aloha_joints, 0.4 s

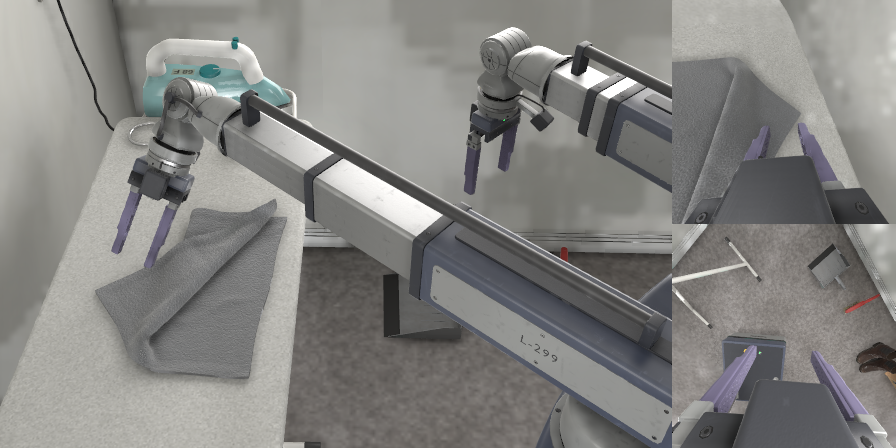R joints 4 18 51 0 -90 -4, 518 -203 895, 0 0 -100, 0 -100 0, 80. L joints 4 151 139 -36 -90 122, 728 358 940, -5 58 -81, 82 49 30, 40. Torso joints 644. Camera -88 698 1760, 54 -49 -68, -68 -73 -1
[0.072, 0.151, 0.139, -0.625, -1.574, 2.122, 0.50, 0.071, 0.018, 0.051, 0.000, -1.572, -0.071, 1.00, 0.644]

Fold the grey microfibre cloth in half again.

[0.168, 0.156, 0.145, -0.471, -1.529, 1.984, 0.50, 0.071, 0.018, 0.051, 0.000, -1.572, -0.071, 1.00, 0.644]
